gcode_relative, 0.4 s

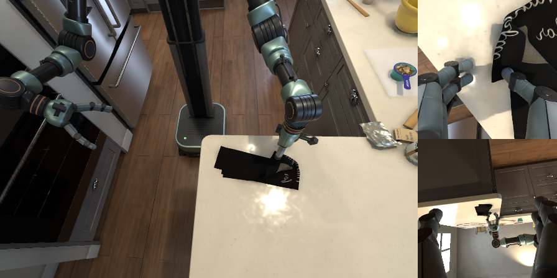R 546 -201 1075, 1 72 -69, -100 6 5, 126, tips 0 -75 145, 12 74 147, -12 74 147. L 555 433 936, 5 -1 -100, 89 -45 5, 41, tips 0 30 146, 12 -28 146, -12 -28 147. Camera 859 242 1586, -47 -11 -88, -6 99 -9

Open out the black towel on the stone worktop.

T2 G91 G1 X-0.9 Y0.3 Z-5.9 A0.0 B0.0 C0.0 S40.2
